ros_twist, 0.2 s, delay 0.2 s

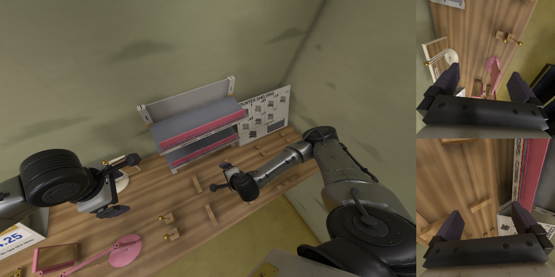R 332 -230 188, 57 -8 -82, 81 -11 58, 94. L 427 125 428, 0 -6 -100, -99 14 -1, 94. Head -35 58. Camera 217 -39 840, 43 -30 -85, -57 -82 0

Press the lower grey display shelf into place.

finished: true
